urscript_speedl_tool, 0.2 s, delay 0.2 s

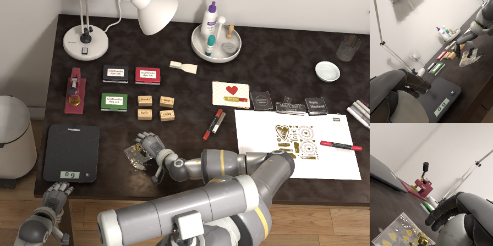R 41 1577 964, -39 81 43, -54 -58 61, 28, tips 12 19 104, 18 60 106, 4 60 105, -11 60 102, -23 62 92. L -173 1476 691, 10 93 36, -24 37 -90, 81, tips 13 10 103, 18 -89 104, 3 -89 105, -11 -90 102, -24 -88 86. Camera 2360, 10 82 56, 99 -12 0

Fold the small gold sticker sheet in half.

speedl(in_tool([0.001, -0.006, 0.003, -0.01, -0.07, 0.09]), a=5) # right
rq_move(156) # right
set_thumb([-0.005, 0.017, -0.001]) # right
set_index([0.000, -0.013, 0.000]) # right
set_middle([0.000, -0.009, 0.000]) # right
set_ring([0.000, -0.010, 0.000]) # right
set_little([0.000, 0.000, 0.000]) # right
speedl(in_tool([0.000, 0.000, 0.000, 0.00, 0.00, 0.00]), a=5) # left
rq_move(0) # left
set_thumb([0.000, 0.000, 0.000]) # left
set_index([0.000, 0.000, 0.000]) # left
set_middle([0.000, 0.000, 0.000]) # left
set_ring([0.000, 0.000, 0.000]) # left
set_little([0.000, 0.000, 0.000]) # left
